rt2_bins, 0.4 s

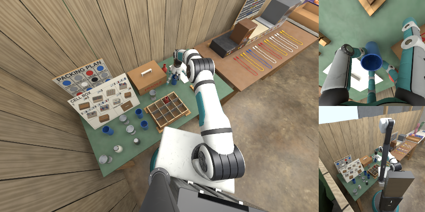R 718 233 89, 0 0 -100, 74 67 0, 49, tips 0 -33 147, 100 -32 139, 19 26 147, -20 26 146, -100 -32 140. Base. Camera 4 203 965, 41 10 -90, 24 -97 0

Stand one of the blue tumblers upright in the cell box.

0 128 127 143 128 128 128 200 128 128 128 123 130 131 128 128 128 129 128 128 131 128 130 128 128 128
